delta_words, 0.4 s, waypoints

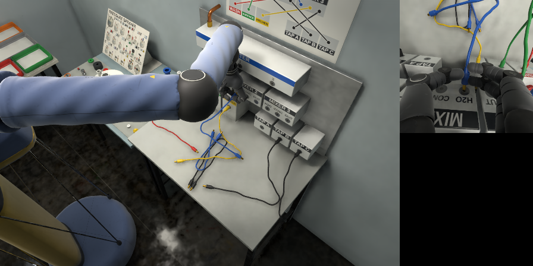R 88 947 898, 8 99 9, -76 0 65, 6, tips 0 -16 159, 15 11 161, -15 14 160. Base. Camera 1961, -5 80 60, 100 6 0

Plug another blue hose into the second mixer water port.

R right 1 down 1 away 4 close 6t500508496i500492495m500493497 B500500500
